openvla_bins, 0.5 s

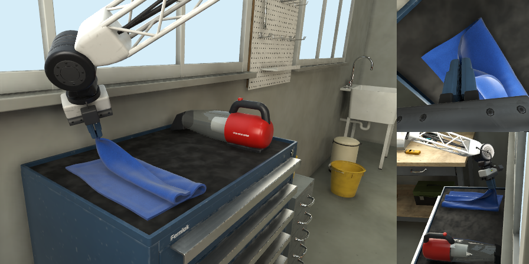R -250 -6 718, -1 72 70, 91 -28 30, 3. Camera 1267, 3 -96 -28

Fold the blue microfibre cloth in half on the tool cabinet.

93 162 130 140 131 132 1
